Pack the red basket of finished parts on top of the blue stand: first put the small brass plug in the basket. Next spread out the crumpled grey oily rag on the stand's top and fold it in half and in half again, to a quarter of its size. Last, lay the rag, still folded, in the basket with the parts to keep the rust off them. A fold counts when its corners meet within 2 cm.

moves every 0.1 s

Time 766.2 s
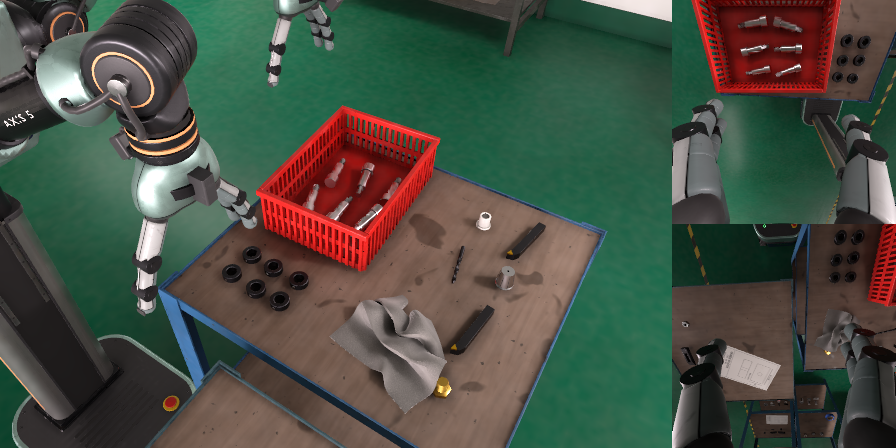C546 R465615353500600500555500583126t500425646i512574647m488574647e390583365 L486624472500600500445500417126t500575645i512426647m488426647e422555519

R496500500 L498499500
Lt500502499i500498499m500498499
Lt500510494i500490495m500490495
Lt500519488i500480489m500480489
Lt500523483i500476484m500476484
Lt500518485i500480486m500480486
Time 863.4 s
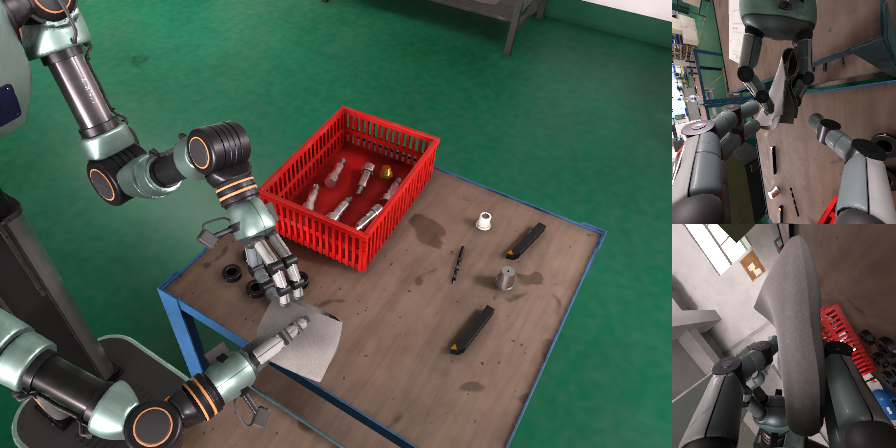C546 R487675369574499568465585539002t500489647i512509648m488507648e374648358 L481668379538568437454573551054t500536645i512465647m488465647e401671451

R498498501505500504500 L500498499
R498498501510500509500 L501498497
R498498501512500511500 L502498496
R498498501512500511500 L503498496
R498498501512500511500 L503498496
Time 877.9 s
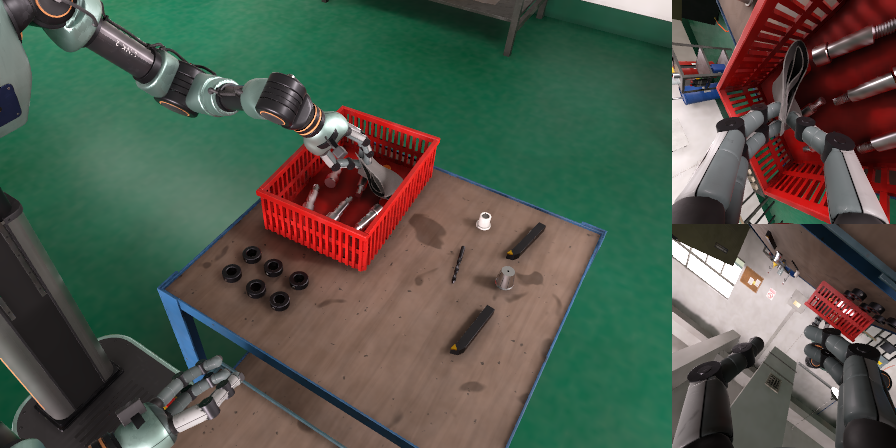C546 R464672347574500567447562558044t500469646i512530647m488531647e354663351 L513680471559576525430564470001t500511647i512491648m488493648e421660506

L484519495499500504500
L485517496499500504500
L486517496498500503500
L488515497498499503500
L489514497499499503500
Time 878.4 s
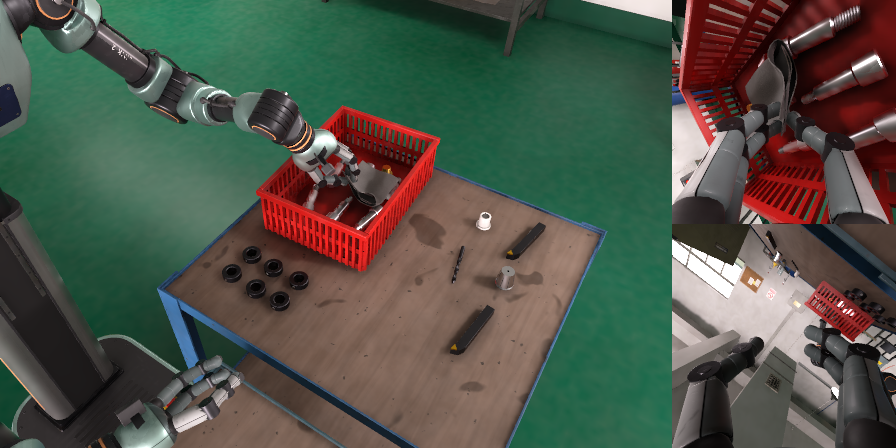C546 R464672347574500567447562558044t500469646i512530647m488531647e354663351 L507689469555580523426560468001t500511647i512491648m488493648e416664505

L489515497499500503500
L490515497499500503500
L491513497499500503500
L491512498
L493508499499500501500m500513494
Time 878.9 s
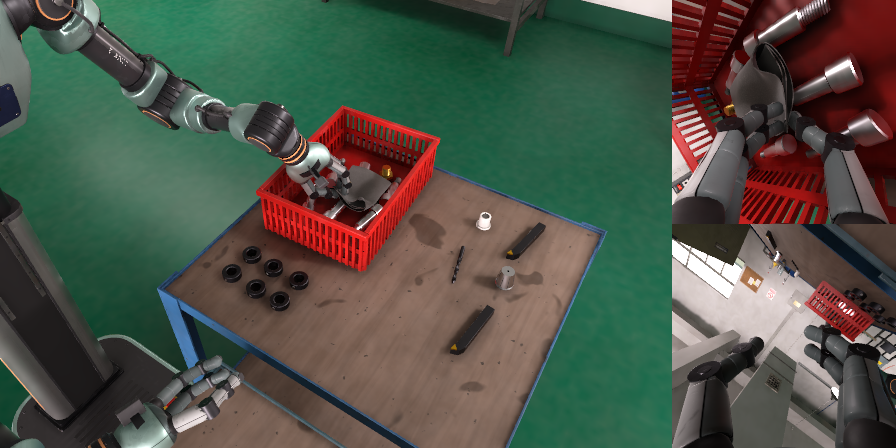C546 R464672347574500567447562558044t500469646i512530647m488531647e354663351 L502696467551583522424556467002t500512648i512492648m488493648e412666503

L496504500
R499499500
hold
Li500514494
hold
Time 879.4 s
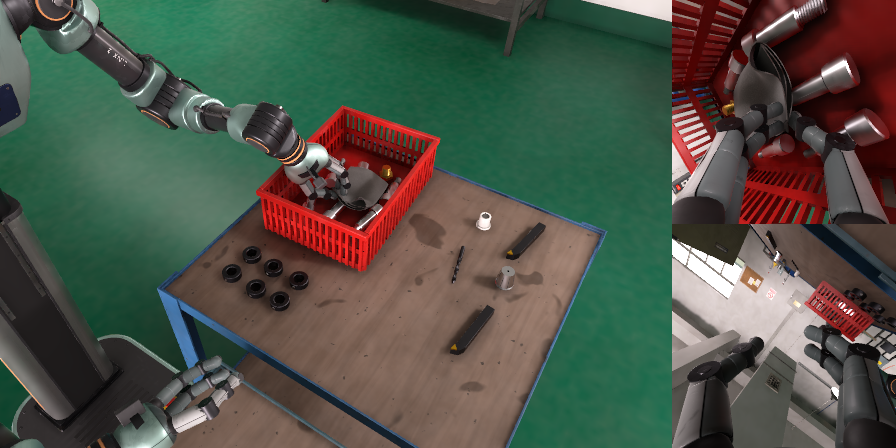C546 R464672347574500567447562558044t500469646i512530647m488531647e354662351 L502697467552583522424556467002t500511648i512491648m488493648e412666504

hold
hold
L498501500
L498500500t500488494i500508496m500507496
L498499500t500500496i500498498m500496498
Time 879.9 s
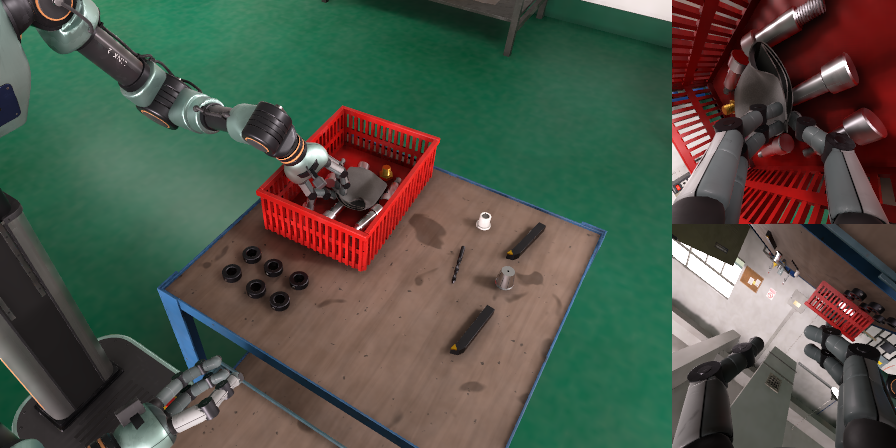C546 R464672347574500567447562558044t500469646i512530647m488531647e354663351 L502696467551583522424556467002t500511647i512491647m488493648e412666504

L499499500t500508498i500491499m500489499
L499498500500500501500t500509499i500490500m500488500
Lt500509500i500490501m500489501
L495496499499500503500t500504500i500495500m500495500
L491495497498500505500t500501500i500499500m500499500
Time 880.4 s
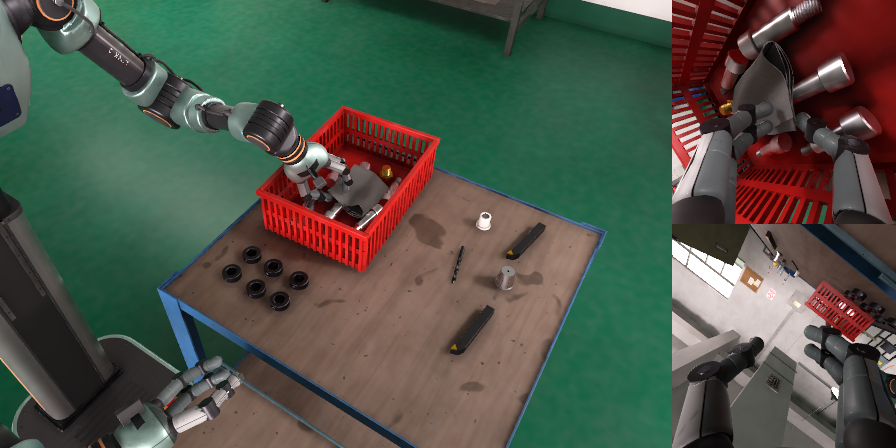C546 R464672347574500567447562558044t500469646i512530647m488531647e354663351 L500696467548585521422553466024t500521645i512480647m488480647e412666504

L490493496498500506500t500499500
L490491496498499507500
L491486497
L492479497500500500500
L494473498
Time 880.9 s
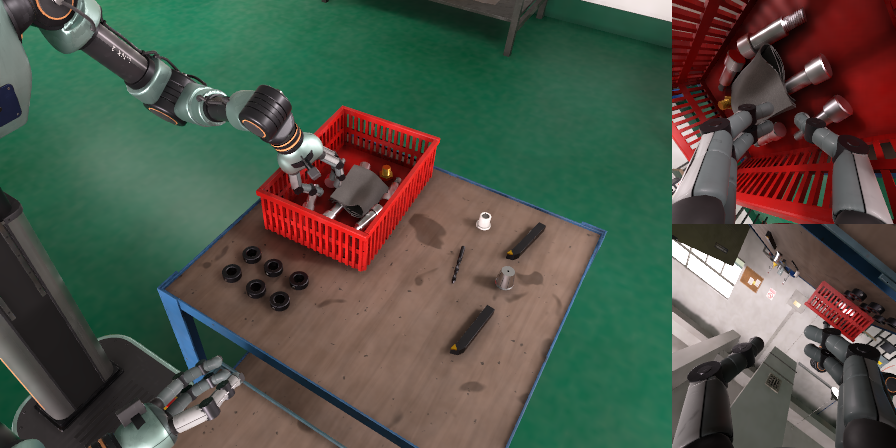C546 R464672347574500567447562558044t500469646i512530647m488531647e354663351 L496689465543588520419547465022t500520645i512481647m488481647e415664504

L496469498501500497500
L501465496501503495500
L506461493502506493500
L510457491503508491500
L511456489503508490500
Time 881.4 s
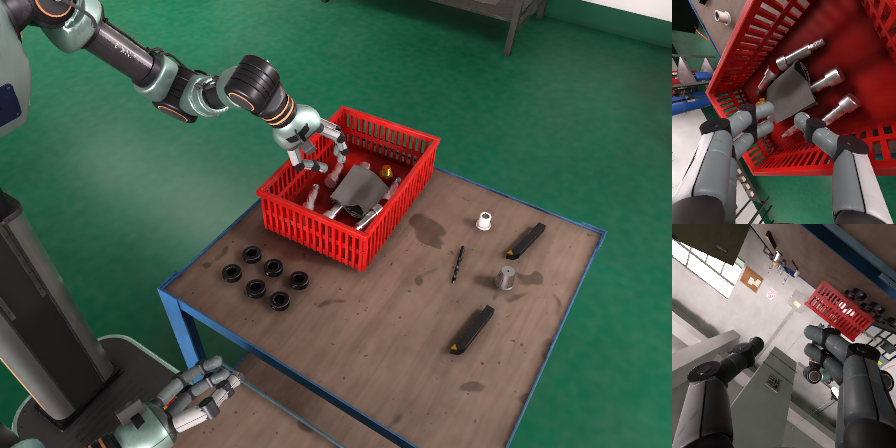C546 R464672347574500567447562558044t500469646i512530647m488531647e354663351 L499672462553583518422556472022t500520645i512481647m488481647e421662503

L511456489503508490500
L510457490503508491500
L508465492503507492500
L506474494502505494500
L503486497501503497500
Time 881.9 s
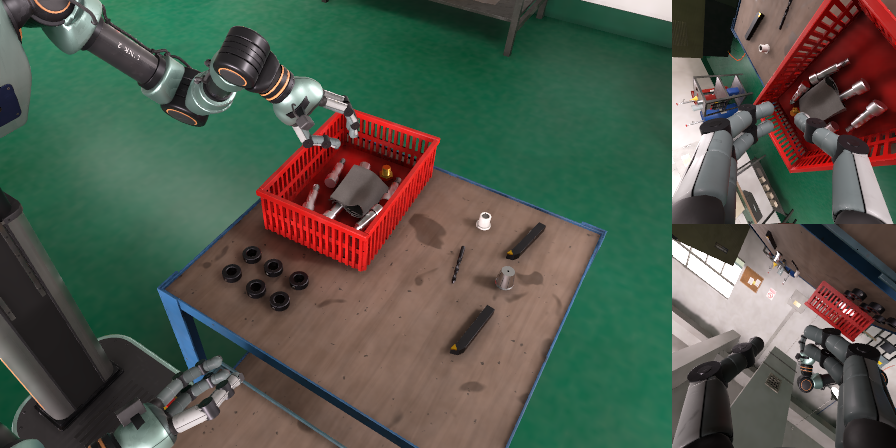C546 R464672347574500567447562558044t500469646i512530647m488531647e354663351 L505653457566573514428568485022t500520645i512481647m488481647e427660497

hold
hold
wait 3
L499499501
hold
hold
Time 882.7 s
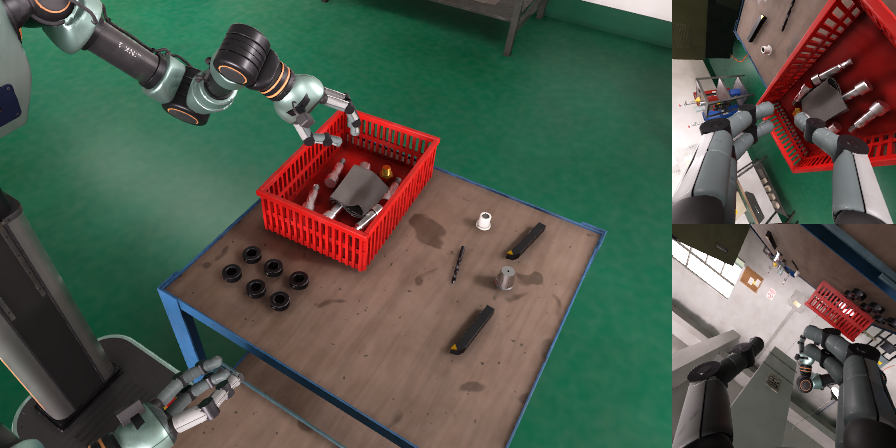C546 R464672347574500567447562558044t500469646i512530647m488531647e354663351 L505652457567573514428568486022t500520645i512481647m488481647e427659497

hold
L500501490500499499500
L501503479
L502505466
L503505458500499499500
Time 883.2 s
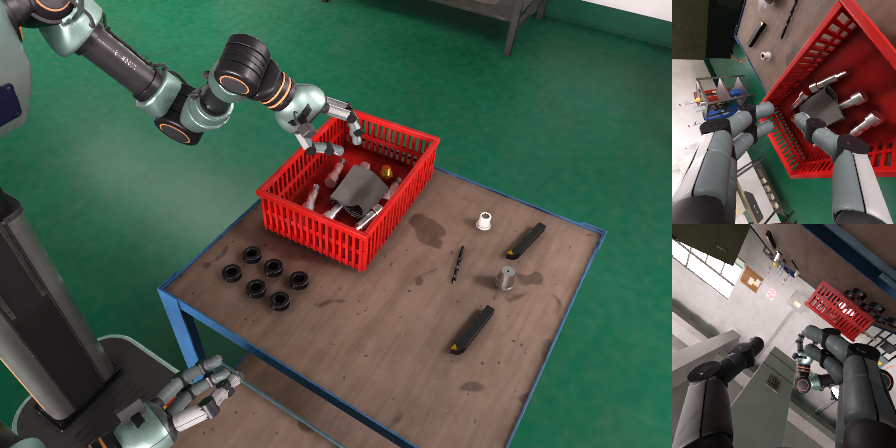C546 R464672348574500567447562558044t500469646i512530647m488531647e354663351 L506654450567573514429568485022t500520645i512481647m488481647e425664483

L504507453
L504507453501498499500
L504507453
L504506453500499499500
L504506455500499499500
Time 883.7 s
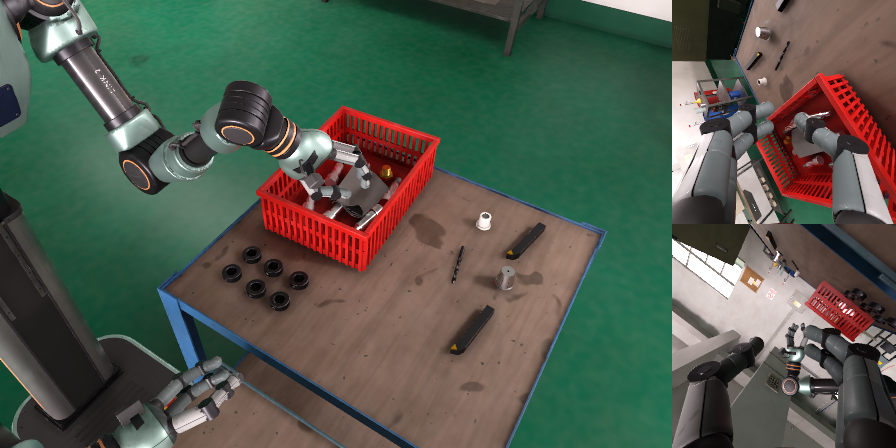C546 R464672347574500567447562558044t500469646i512530647m488531647e354663351 L509658426567572517430569483022t500520645i512481647m488481647e417664450

L504506458500498499500
L503505466
L502504474
L500502487
hold
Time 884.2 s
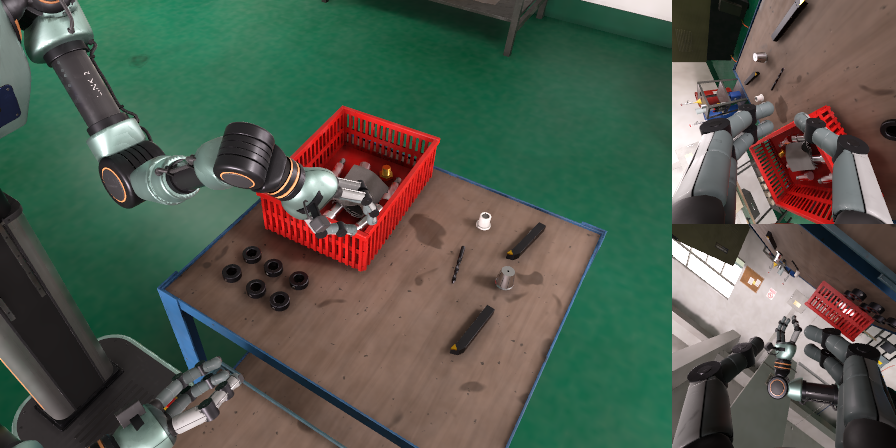C546 R464672347574500567447562558044t500469646i512530647m488531647e354663351 L511661409567572518430570482022t500520645i512481647m488481647e414659437

hold
hold
hold
hold
L500499501
L500499502
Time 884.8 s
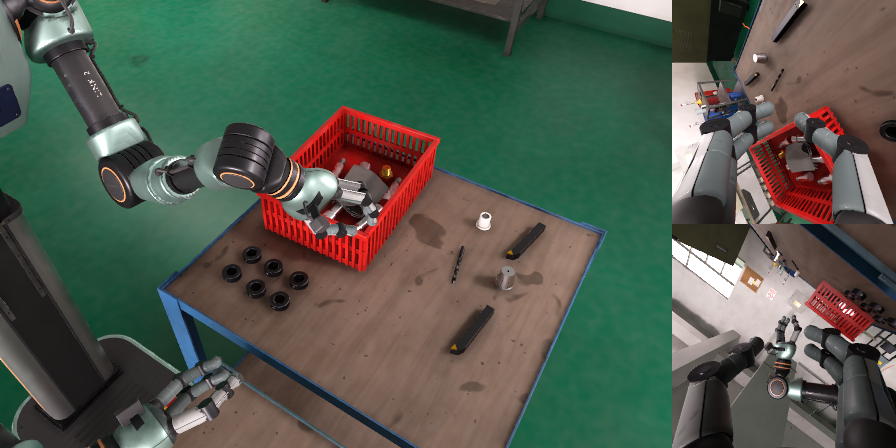C546 R464672347574500567447562558044t500469646i512530647m488531647e354663351 L511661409567572518430570482022t500520645i512481647m488481647e414659438

hold
hold
hold
L498500511500501500500t500508500i500491500m500492500
L498501522499502501500t500514500i500486500m500486500
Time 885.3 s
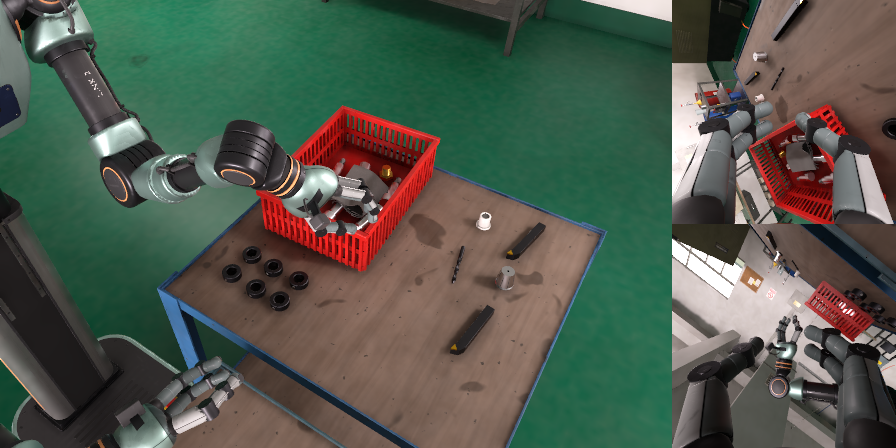C546 R464672347574500567447562558044t500469646i512530647m488531647e354663351 L511661412567572517430569483029t500524646i512477647m488478647e415660439

L498502535499503503500
L498502543499504503500
L497503550499504504500
L497503553499505504500
L497502555499505504500
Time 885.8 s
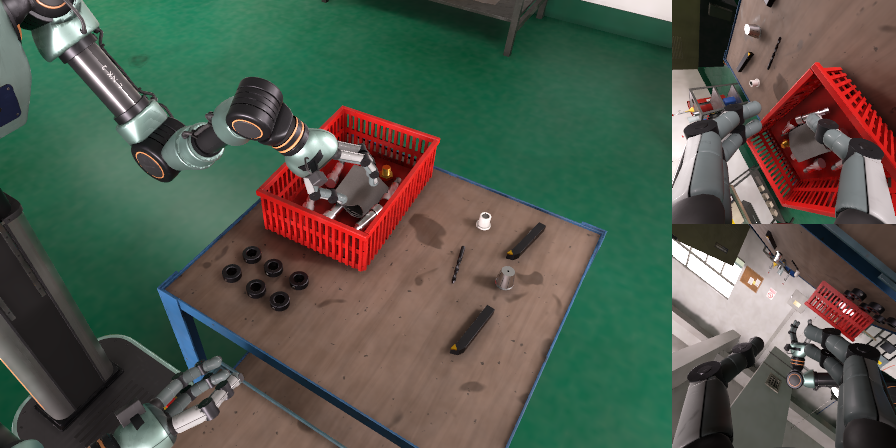C546 R464672347574500567447562558044t500469646i512530647m488531647e354663351 L510663432564576512426565486050t500534645i512467647m488467647e420666463

L496503554499505504500
L496506553499505505500
L495509550500506505500
L495513544500506506500
L495516536499506507500
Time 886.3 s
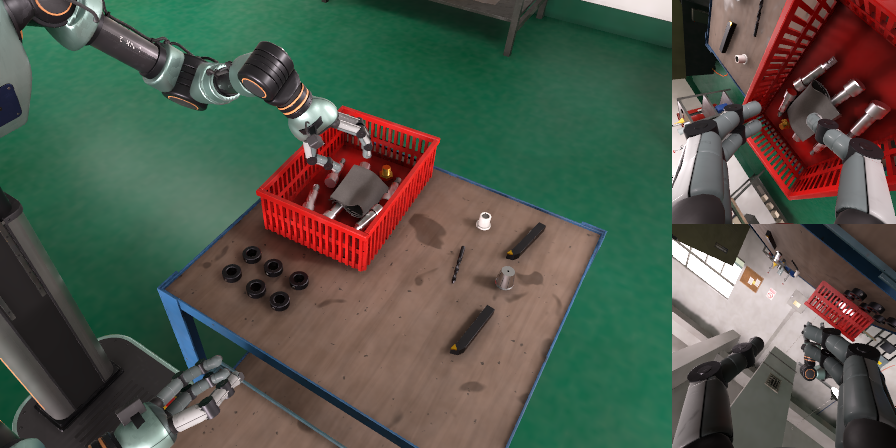C546 R464672348574500568447562558044t500469646i512530647m488531647e354663351 L508668460558581505419558494050t500534645i512467647m488467647e426657506

L495520531499507508500
L494523527499508508500
L494526525500508508500
L494526522500507508500
L494523518500506507500
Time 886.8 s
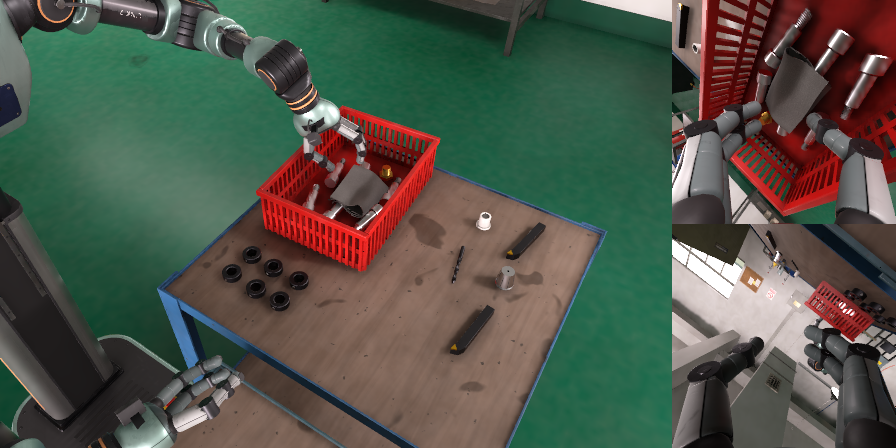C546 R464672348574500567447562558044t500469646i512530647m488531647e354663351 L506681473546589498412546505050t500534645i512467647m488467647e424637531

L495519514500505506500
L496511509500503504500
hold
L498499500
hold
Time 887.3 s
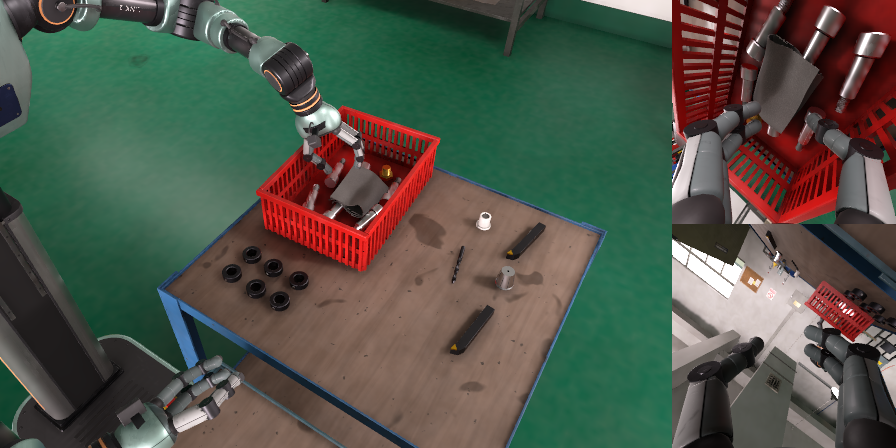C546 R464672347574500567447562558044t500469646i512530647m488531647e354663351 L505686476542591496410542508050t500534645i512467647m488467647e424633534

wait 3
L498498500
L497498499
hold
L498498500
hold
hold
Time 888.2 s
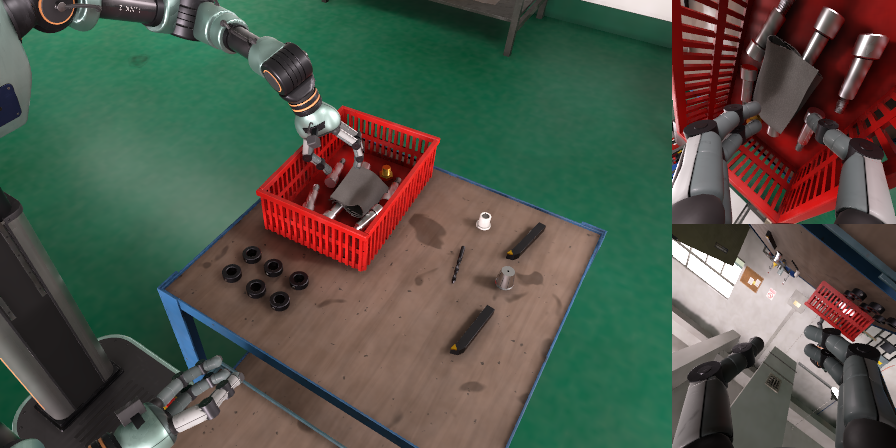C546 R464672347574500567447562558044t500469646i512530647m488531647e354663351 L504686475542591496410542508050t500534645i512467647m488467647e424633534

L502499503500508500500t500506500i500494500m500494500
L505500505500516500500
L507500507500520501500
L507501507501520501500
L507500508501520501500
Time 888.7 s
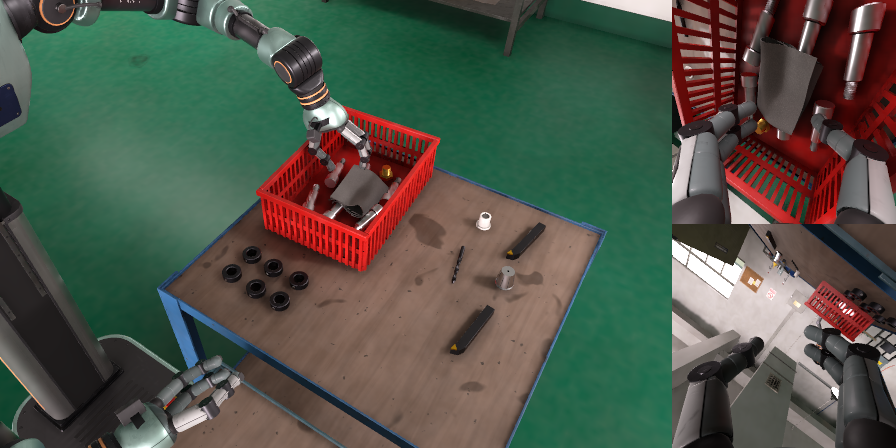C546 R464672348574500567447562558044t500469646i512530647m488531647e354663351 L508686478539591487414541531061t500540645i512462647m488461647e425625537

L507500507500520500500
L507500507500520500500
L507501507500520501500
L507500507501520501500
L507500507501520501500
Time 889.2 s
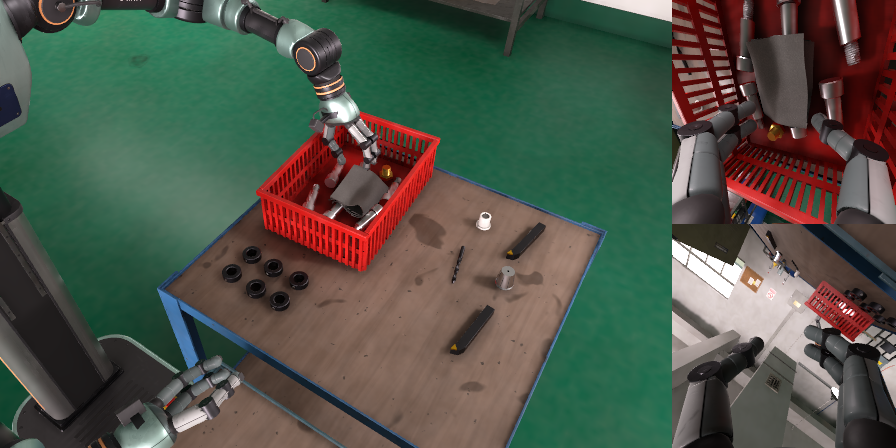C546 R464672347574500567447562558044t500469646i512530647m488531647e354663351 L512687481530592475429540559061t500540645i512461647m488461647e426625537

L506501506501520500500
L506502506501519500500
L505505505501513500500
L503510504500508500500
L501515502
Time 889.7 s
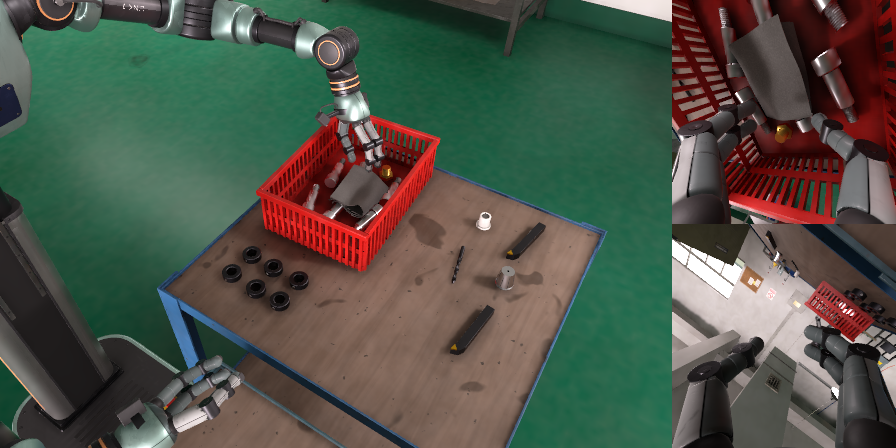C546 R464672347574500567447562558044t500469646i512530647m488531647e354663351 L515689483522592468446539575061t500540645i512461647m488461647e428633531

L500517501
L500516499
L500511496
L500505493
L499501491
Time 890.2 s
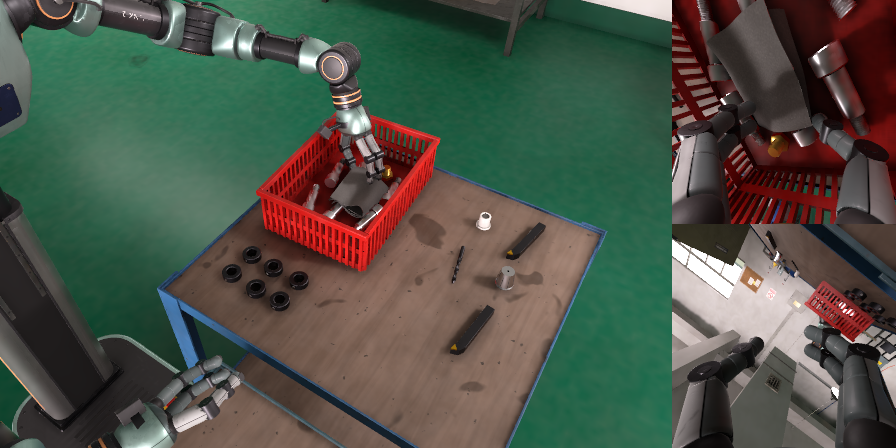C546 R464672347574500567447562558044t500469646i512530647m488531647e354663351 L516697482522592468448539576061t500540645i512461647m488461647e428639526

L499499491
L499498491500501500500
L499495492499503500500
L498493493498505499500
L497490495498507498500
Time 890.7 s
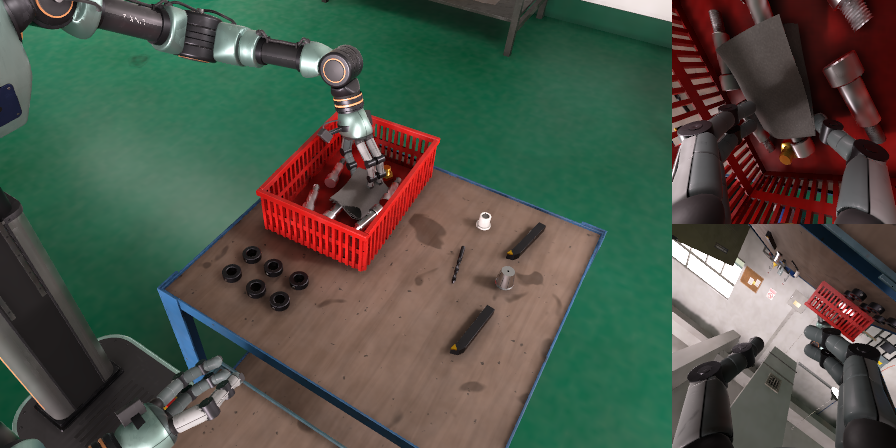C546 R464672347574500567447562558044t500469646i512530647m488531647e354663351 L517697478521592467450539577061t500540645i512461647m488461647e429640524

L497489496498508498500
L497488496497509498500
L498489496497509499500
L499493495
L500496493
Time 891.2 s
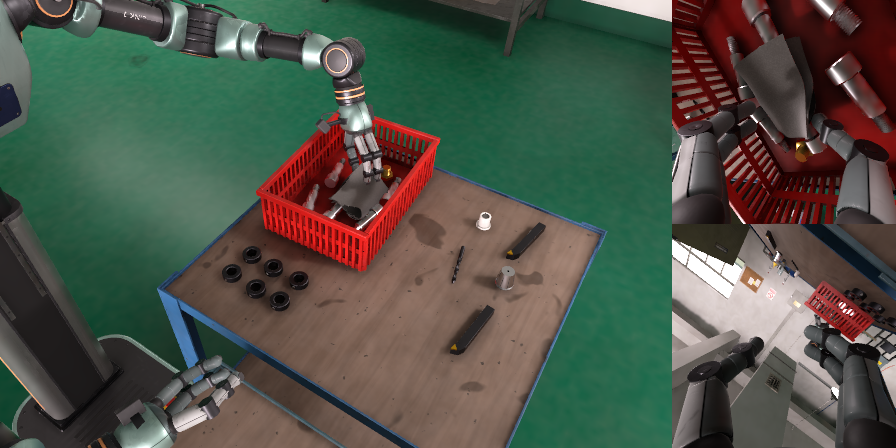C546 R464672348574500567447562558044t500469646i512530647m488531647e354663351 L516692476518590460463544582061t500540645i512461647m488461647e430639524

L499498494
L498498498500500499500
L498499500
hold
hold
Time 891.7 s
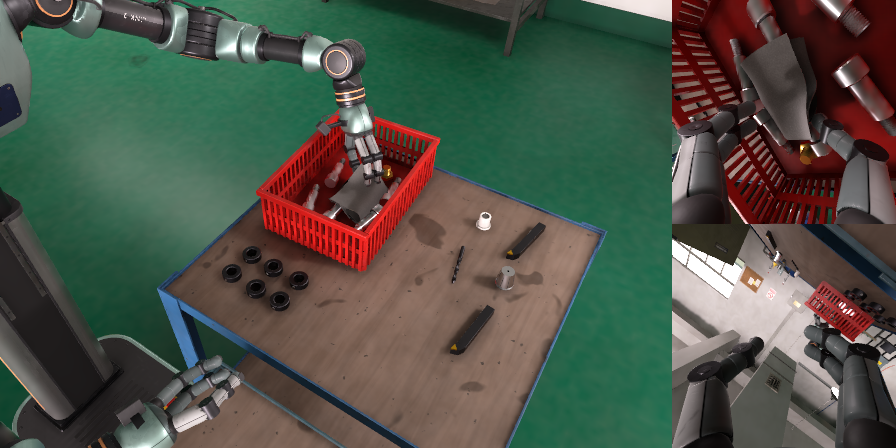C546 R464672347574500567447562558044t500469646i512530647m488531647e354663351 L516692474518590460463544582061t500540645i512461647m488461647e430639524

hold
hold
L498499501t500497500i500503500m500503500
L497499503t500495500i500505500m500505500
L497499504t500495500
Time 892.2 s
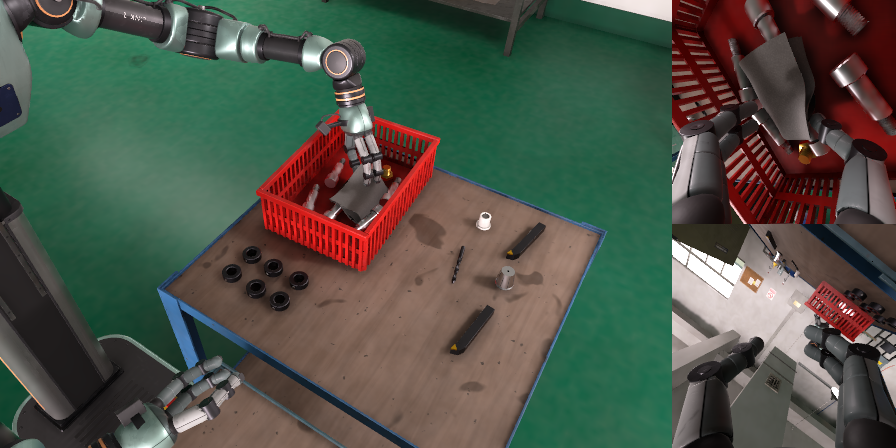C546 R464672347574500567447562558044t500469646i512530647m488531647e354663351 L516692475518590460463544582058t500538645i512463647m488463647e430639524

L497499504t500495500i500505500m500505500
L497500503t500495500i500505500m500505500
L497500503t500495500i500505500m500505500
L497500503t500495500i500505500m500505500
L497500504t500495500i500505500m500505500
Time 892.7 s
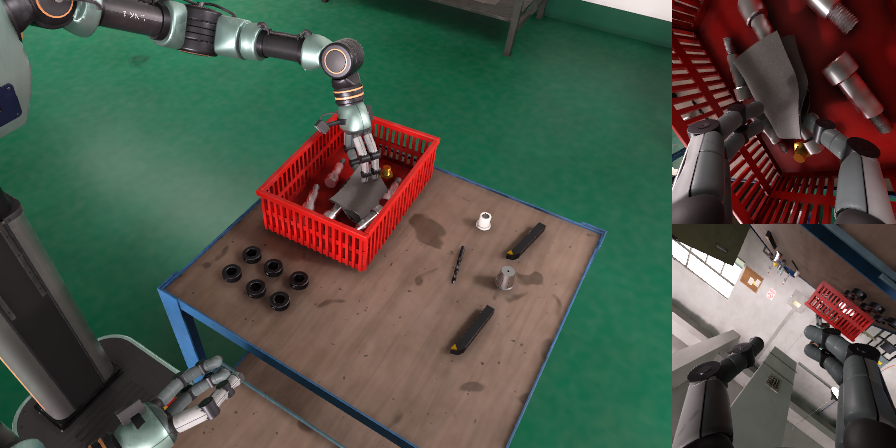C546 R464672347574500567447562558044t500469646i512530647m488531647e354663351 L516693477518590460463544582042t500530646i512471647m488471647e429638526

L497499503t500495500i500505500m500506500
L497499503t500495500i500505500m500506500
L497499503t500495500i500505500m500506500
L497500504t500495500i500505500m500506500
L497500504t500495500i500505500m500506500
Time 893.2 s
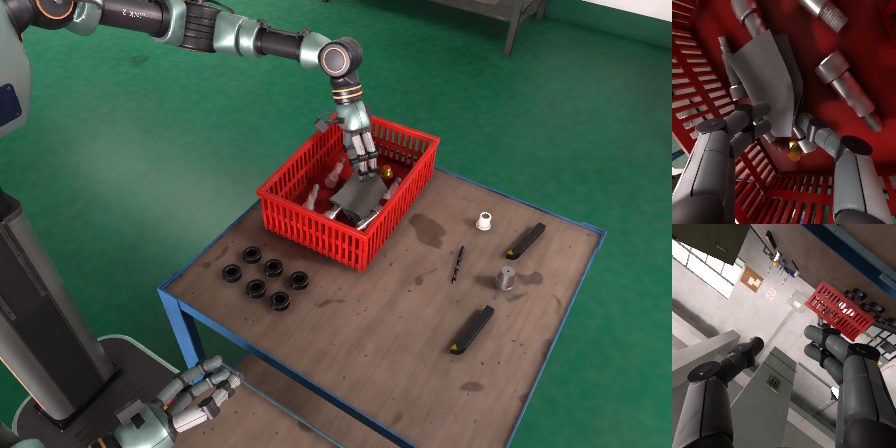C546 R464672347574500567447562558044t500469646i512530647m488531647e354663351 L515693479518590460463544582028t500523646i512477647m488478647e429637527

L497500503t500495500i500505500m500506500
L497499503t500495500i500505500m500506500
L497499503t500495500i500505500m500506500
L497500504t500495500i500505500m500506500
L497500504t500495500i500505500m500506500
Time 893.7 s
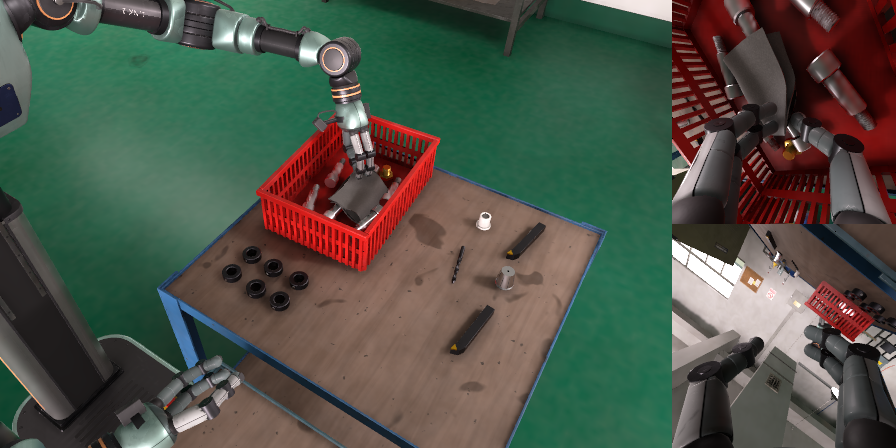C546 R464672347574500567447562558044t500469646i512530647m488531647e354663351 L514694481518590460463544582012t500515646i512485647m488488647e428636529

L498499503t500495500i500505500m500506500
L498499503t500495500i500505500m500506500
Lt500495500i500505500m500506500
Lt500495500i500506500m500507499
Lt500494500i500506500m500508499
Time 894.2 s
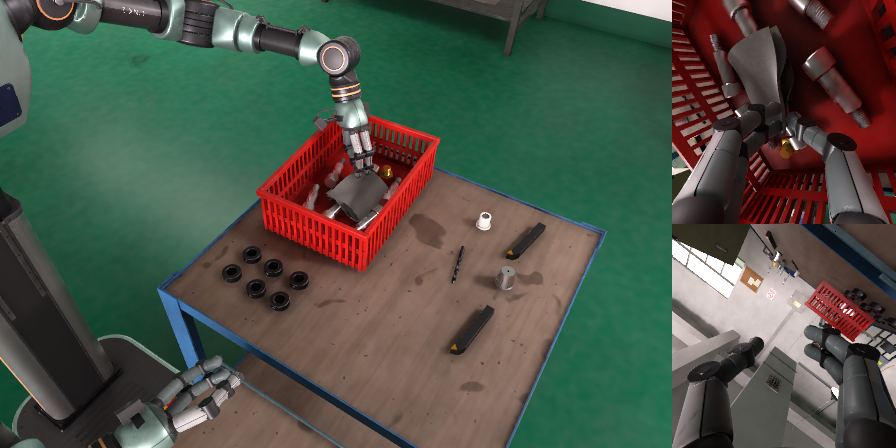C546 R464672347574500567447562558044t500469646i512530647m488531647e354663351 L514694482518590460463544582003t500511646i512489648m488492648e428635529

Lt500498499i500507499
Li500509498m500505498
Li500510498
Lt500490496i500507497m500509496
Lt500484494i500509495m500512495
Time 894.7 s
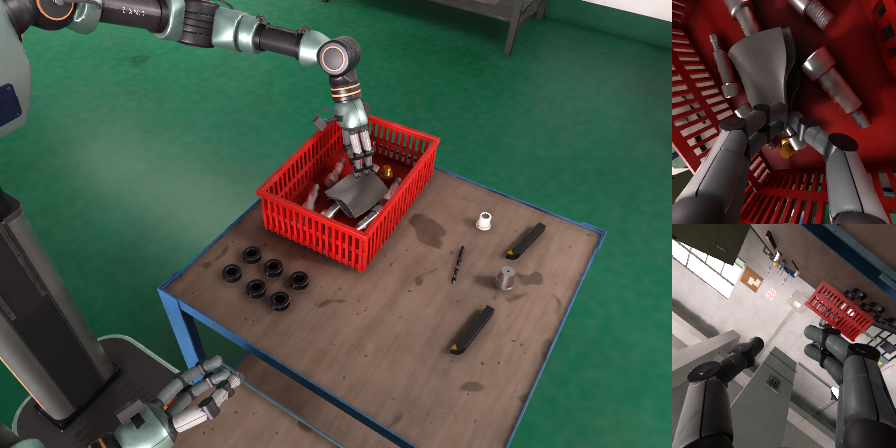C546 R464672347574500567447562558044t500469646i512530647m488531647e354663351 L514694482518590460463544582002t500513647i512493648m488494648e428635529

Lt500481492i500512493m500515493
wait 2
L499490497499499500500
L500481493498498499500
L501473491498497498500
L501471490497496498500
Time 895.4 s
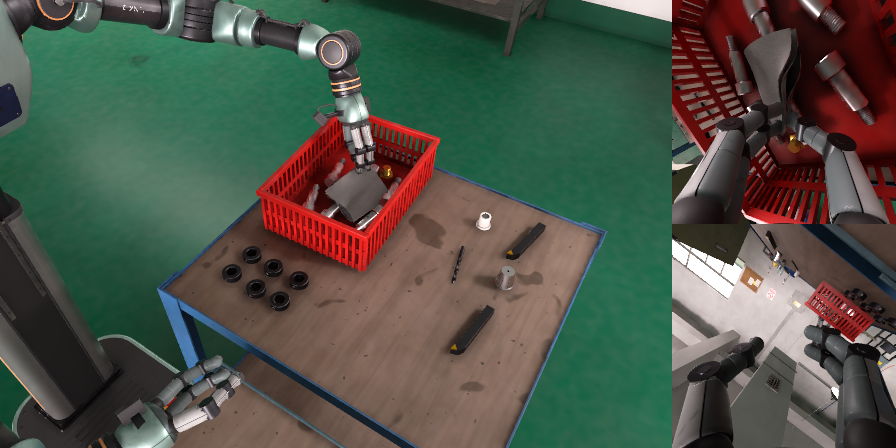C546 R464672347574500567447562558044t500469646i512530647m488531647e354663351 L515688479520589458462546580001t500511647i512492648m488494648e428632531

L502469489496495498500
L502470488496495499500
L502470487497495498500
L503471487496494498500
L502472486496494498500
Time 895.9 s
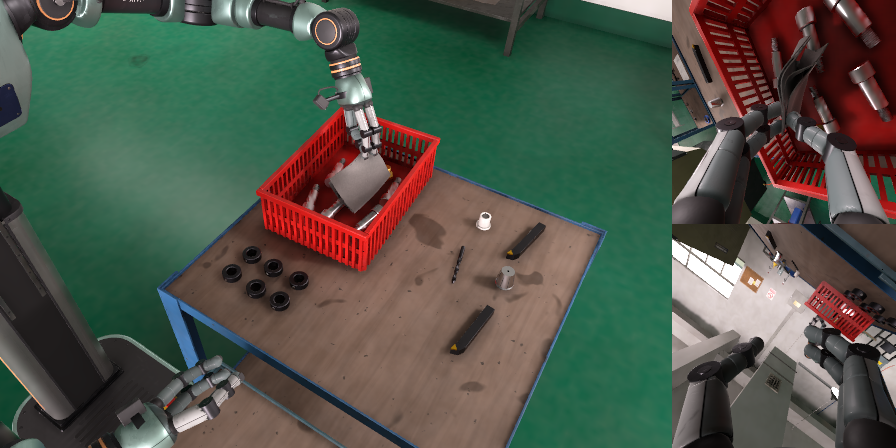C546 R464672347574500567447562558044t500469646i512530647m488531647e354663351 L517674473527585455456552573001t500511647i512492648m488494648e430625534

L502472486496494498500
L502475487497494497500
L502478489497495498500
L500486494498497499500
hold
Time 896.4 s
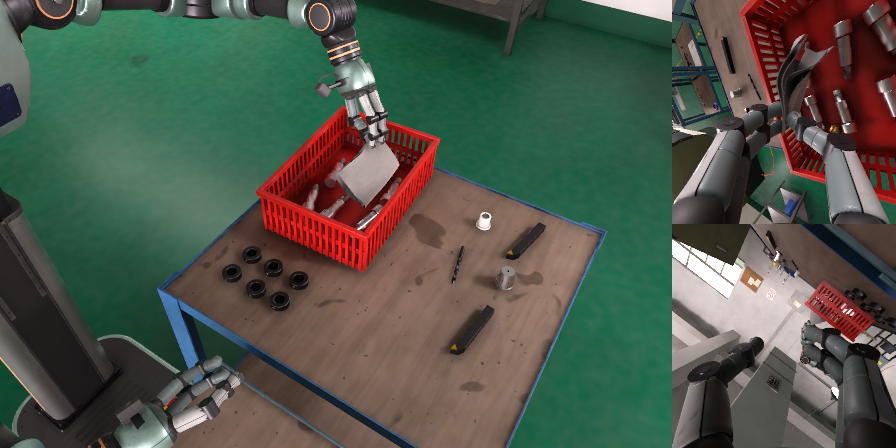C546 R464672347574500567447562558044t500469646i512530647m488531647e354663351 L519663467533582454451557566001t500511647i512492648m488494648e431622534

hold
hold
hold
hold
hold
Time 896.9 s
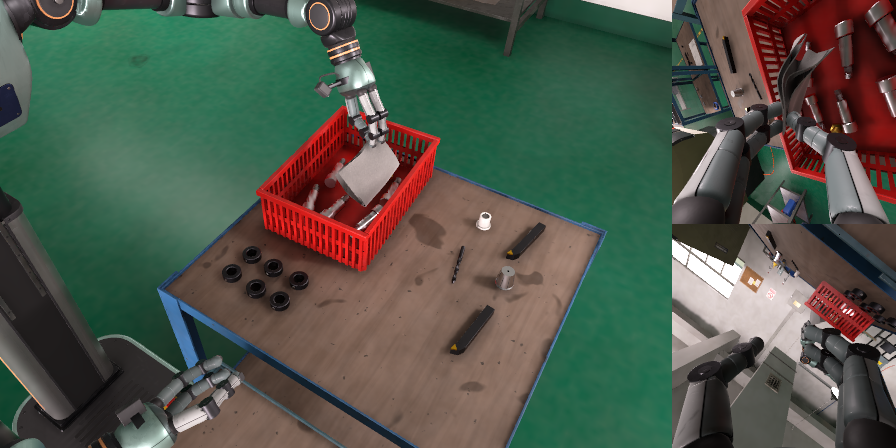C546 R464672347574500567447562558044t500469646i512530647m488531647e354663351 L519662467534582454451557566001t500511647i512492648m488494648e431621534

hold
hold
hold
hold
hold
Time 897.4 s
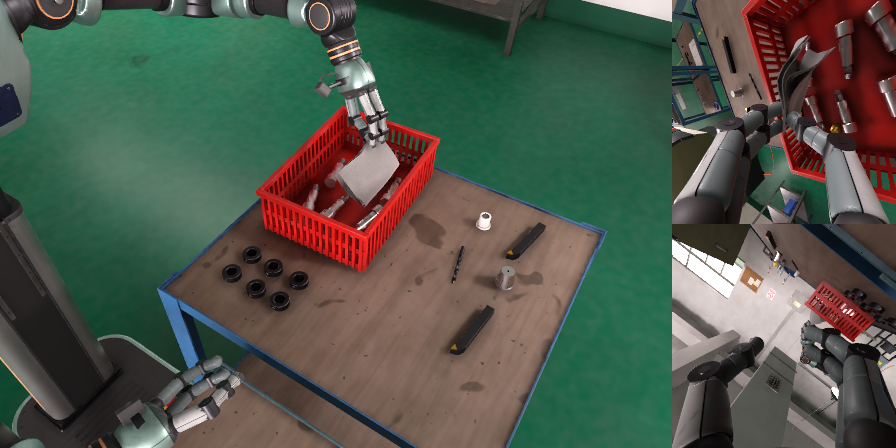C546 R464672347574500567447562558044t500469646i512530647m488531647e354663351 L519662467534582454451557566001t500511647i512492648m488494648e431621534

hold
hold
hold
hold
hold
hold
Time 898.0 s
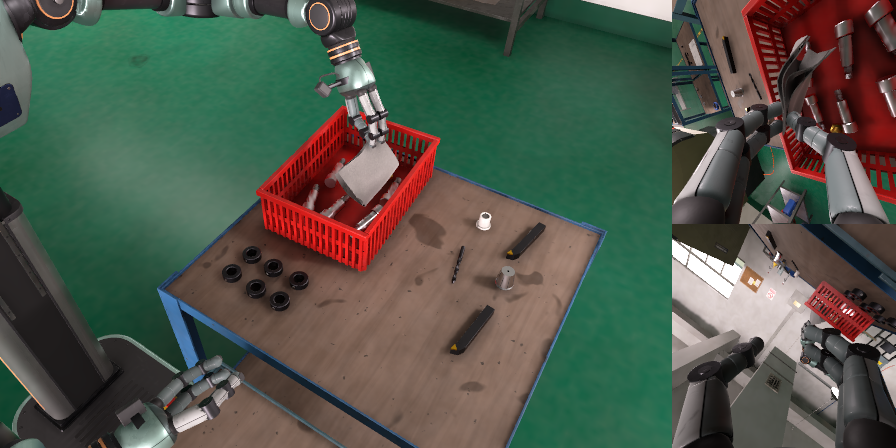C546 R464672347574500567447562558044t500469646i512530647m488531647e354663351 L519663467534582454451557566001t500511647i512492648m488494648e431621534

L499506499
L501513499
L502518500500500499500
L503518501
L501518504
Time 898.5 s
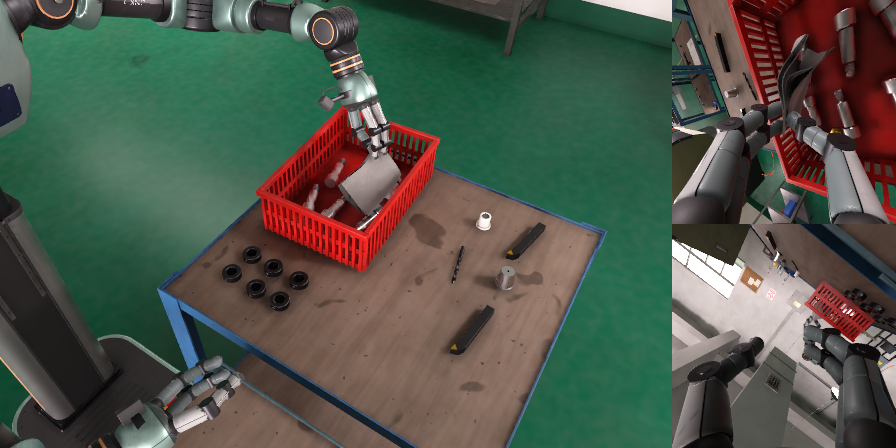C546 R464672347574500567447562558044t500469646i512530647m488531647e354663351 L521670467534582454452558566001t500511647i512492648m488494648e430628531

L501516507
L499514510501501500500
L499513510500502500500
L498513511500502500500
L498513511500502500500
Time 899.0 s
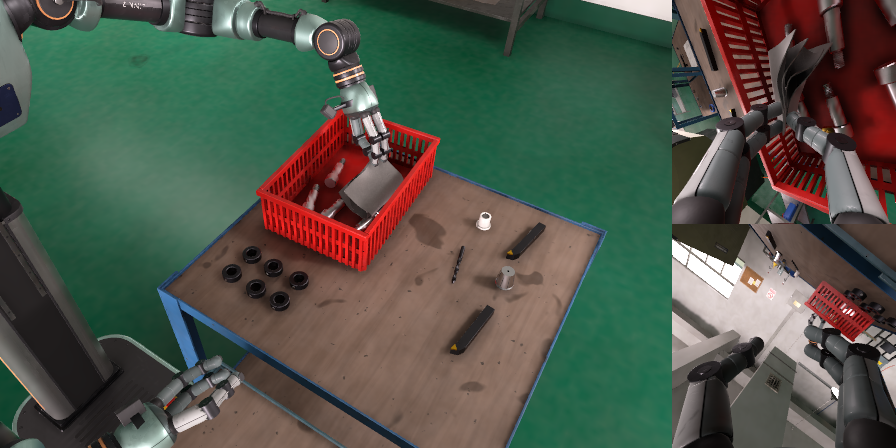C546 R464672347574500567447562558044t500469646i512530647m488531647e354663351 L522678472533582453453557567001t500511647i512492648m488494648e429630531

L497512510501502500500
L497512509501502500500
L496512508501502500500
L496510507501502500500
L497505504
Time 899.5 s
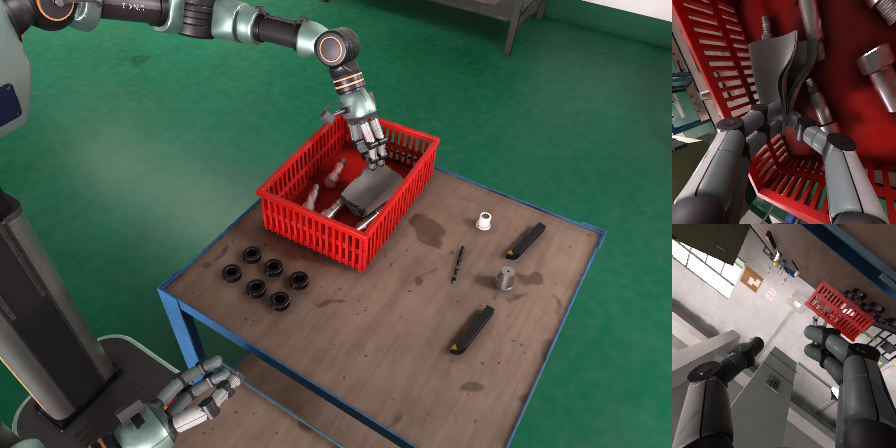C546 R464672347574500567447562558044t500469646i512530647m488531647e354663351 L521685476531583453456556570001t500511647i512492648m488494648e428631532

L498501502
hold
hold
L496502501500501501500
L494506501501502501500
L493509501501502501500
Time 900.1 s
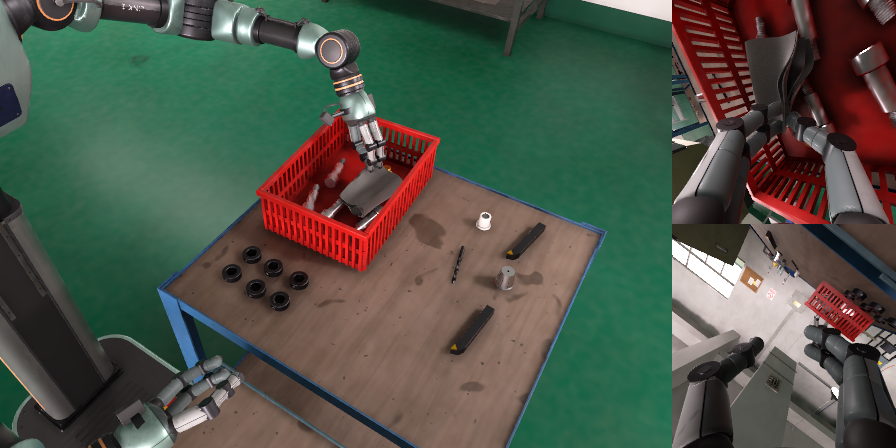C546 R464672347574500567447562558044t500469646i512530647m488531647e354663351 L520686477529583453456556570001t500511647i512492648m488494648e428632531

L494509501
L494509502501502501500
L493508502
L493508501501502501500
L494508502
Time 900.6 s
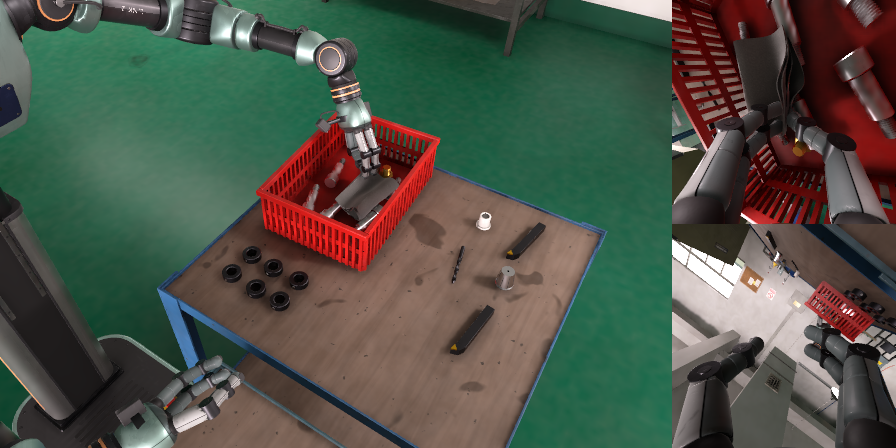C546 R464672347574500567447562558044t500469646i512530647m488531647e354663351 L518692478526585454457553573001t500511647i512492648m488494648e427634531

L496504501501501500500
hold
hold
hold
L498499500
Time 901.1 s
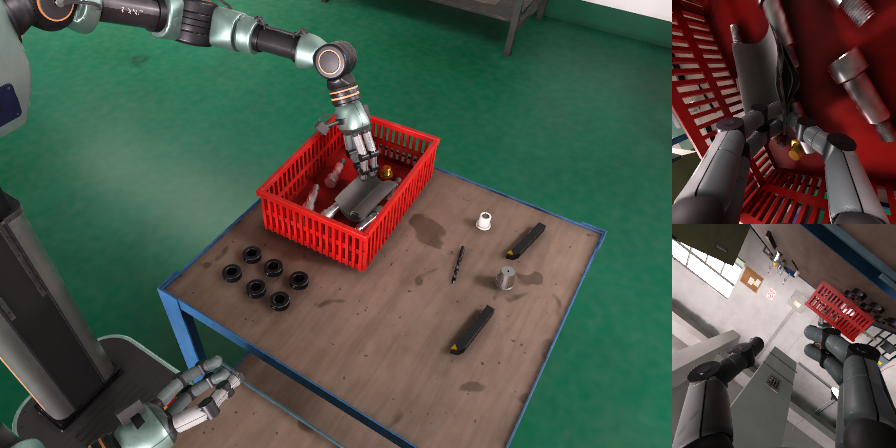C546 R464672347574500567447562558044t500469646i512530647m488531647e354663351 L517693478526585454458553574001t500511647i512492648m488494648e426635531

hold
hold
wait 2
Lt500484492i500512494m500514493
Lt500492496i500505497m500505496
Lt500503498i500494498m500493498
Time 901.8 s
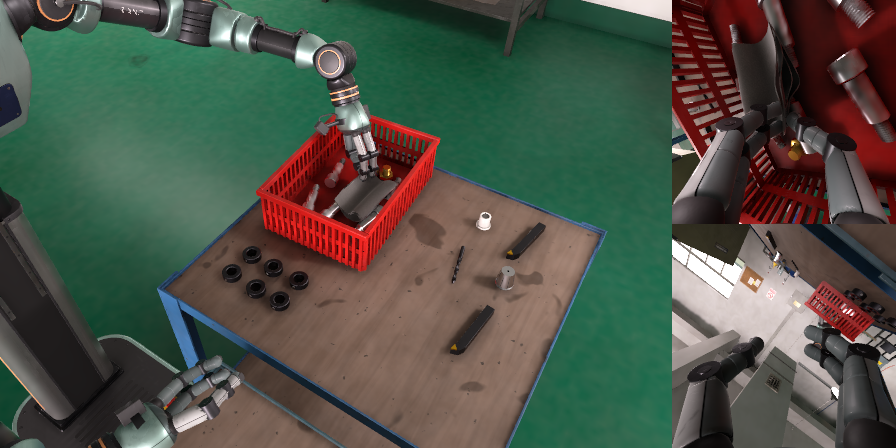C546 R464672347574500567447562558044t500469646i512530647m488531647e354663351 L517693478526585454458553574002t500511646i512491648m488493648e426635531

Lt500509499i500490499m500488498
Lt500510500i500489499m500487499
Li500493500m500491500
Lt500503500m500496500
hold
hold
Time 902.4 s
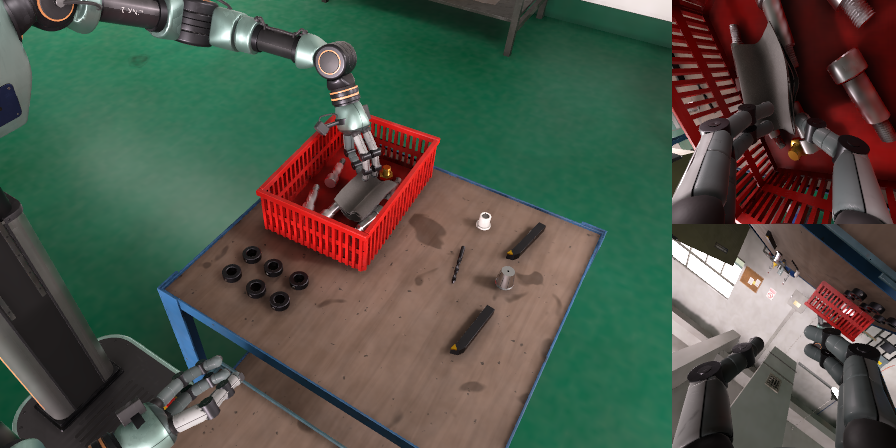C546 R464672347574500567447562558044t500469646i512530647m488531647e354663351 L517694478526585454458553574023t500521645i512481646m488481646e426635531

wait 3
L498498501501500500500
L496496505503500502500
L494494507505500503500
L493492508506500503500
L494489507506499503500
